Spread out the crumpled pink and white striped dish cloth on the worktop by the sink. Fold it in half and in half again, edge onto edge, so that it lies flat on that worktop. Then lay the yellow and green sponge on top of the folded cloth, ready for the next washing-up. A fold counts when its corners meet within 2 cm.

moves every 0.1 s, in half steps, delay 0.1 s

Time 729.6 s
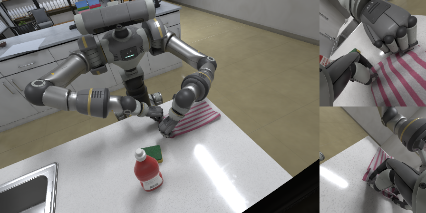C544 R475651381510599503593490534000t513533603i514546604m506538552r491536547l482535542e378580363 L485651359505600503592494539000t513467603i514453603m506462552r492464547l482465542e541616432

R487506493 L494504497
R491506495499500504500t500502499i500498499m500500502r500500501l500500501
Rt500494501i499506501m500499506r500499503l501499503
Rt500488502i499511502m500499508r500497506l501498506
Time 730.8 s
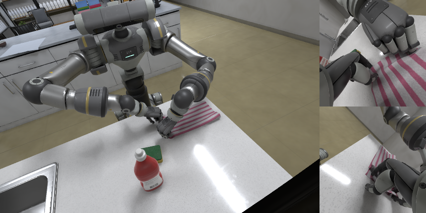C544 R472651380505600502594495535018t513519604i512563605m506536562r491534555l481534549e377578363 L484651358505600503592494539000t513467603i514454603m506462552r492464547l482465542e541616431

R500482500499500501500t500492500i500502500
R499482501t501503500i501496500
R501486501t500507500i500494500
R501492499t500507500i500496500
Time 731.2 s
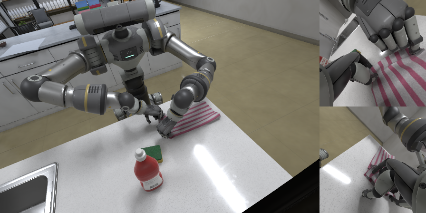C544 R472648381504600501594496535035t512506604i512569605m506536562r491534555l482533549e378575364 L484651358505600503592494539000t513467603i514454603m506462552r492464547l482465542e541616431

hold
hold
hold
R503508500
R504516501
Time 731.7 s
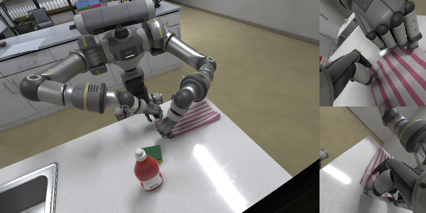C544 R472646381504600501594496535026t513512604i512566605m506536562r491534555l482533549e377575364 L484651358505600503592494539000t513467603i514454603m506462552r492464547l482465542e541616431

R504520501
R501520499
R500516500
R500512500i500498500l501499501
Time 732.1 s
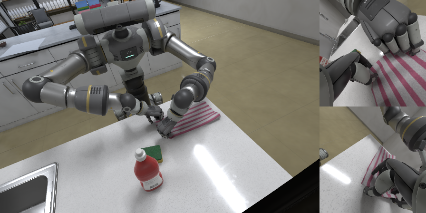C544 R473650381504600501594496535026t513512604i512566605m506536562r491534555l482533549e379577363 L484651358505600503592494539000t513467603i514454603m506462552r492464547l482465542e541616431

R503510500501500499500t500504500i500497500
R504510501i501495500l501500500
R504510501t500510499i501491499m500500498r500500498l500500498
R504510501501500499500t501511499m500500497l500500498
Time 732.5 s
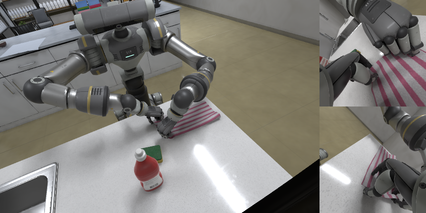C544 R473651381505600501594495535027t512510604i512563605m506536562r492534556l482533550e379577363 L484651358505600503592494539000t513467603i514454603m506462552r492464547l482465542e541616431

R507510501503500497500t501515498i501491498r500500497l501500498
R507510501t501516498i501492498m500500497l501500498
R506508503501500496500i501493498m500500497r500500498
R507508504503500494500t501511498r500500498l500500498
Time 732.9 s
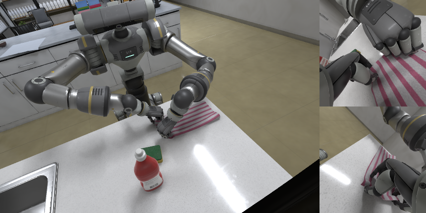C544 R474651381505600502594495535014t513518604i514552604m506536559r492534553l483533547e380578363 L484651358505600503592494538000t513467603i514454603m506462552r492464547l482465542e541616431

R506506503t501508499i500496500m500500497r500500498l500500498
R507506501501500496500i500497500r500500498
R507504501t500505500i500497500m500500498r500500498l500501498
R506504503t500505499i500496499m500501498r500500498
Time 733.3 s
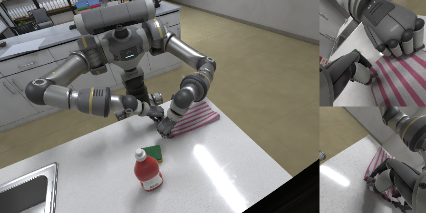C544 R476651382508600503593492534001t513528602i514547603m506536555r492534550l482533545e380579363 L484651358505600503592494538000t513467603i514454603m506462552r492464547l482465542e541616431

Rt500505499i500495499r500501498
Rt500505499l500501499
hold
Rt500506499i501495499r500501499
Ri501494498
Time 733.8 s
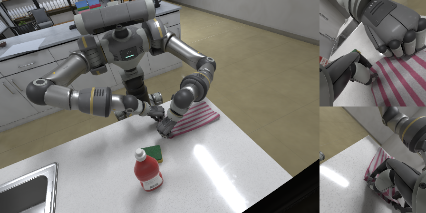C544 R476651382509600503593491535000t513530603i514545604m506537553r492535548l482535543e381579363 L484651358505600503592494538000t513467603i514454603m506462552r492464547l482465542e541616431

Rt500507498
Ri501493498r499501499
hold
L501502499
R501500499t500508498 L503498500
R503492500i501493497 L506490500
R506482503e506482503 L511480502
R509472505t501509497 L514472505
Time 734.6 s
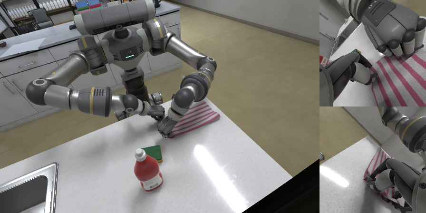C544 R477650382508600503593491534000t513531603i514545604m506537553r491536547l482535543e381579363 L485650358505600503592494539000t513467603i514454603m506462552r492464547l482465542e541615431

R513468507 L517466508
R514468505 L517468508
R511476502 L516476507
R509482503 L511484505
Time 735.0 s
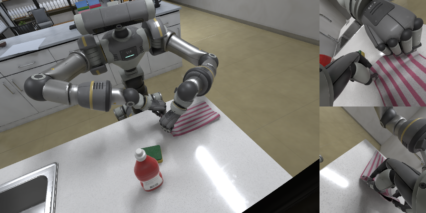C544 R479644383508600503593491535000t513531603i514545604m506537553r491536547l482535543e382574363 L488643360505600503592494539000t513467603i514454603m506462552r492464547l482465542e543612433

R503490503 L504490501
R501498501
hold
hold
R506498503499500504500 L506496503497500506500
